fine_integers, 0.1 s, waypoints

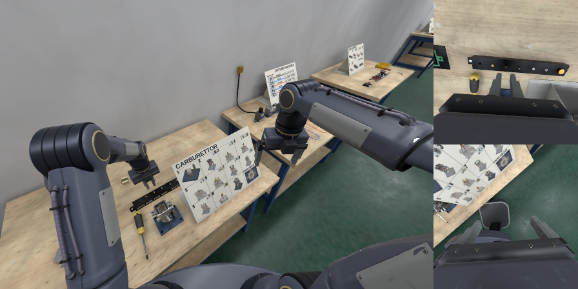R 391 -214 369, 0 0 -100, 0 -100 0, 110. L 504 274 107, -1 0 -100, 55 -84 0, 18. Base. Camera 56 -5 772, 72 -4 -69, -6 -100 0
39142,-21390,36901,-31410,22,13,11000,50402,27414,10718,-30071,-9009,83,1824,0,0,0

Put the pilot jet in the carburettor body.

39099,-21406,36904,-31411,23,6,11000,50893,27801,6307,-30141,-8868,-12,1824,1,11,-4
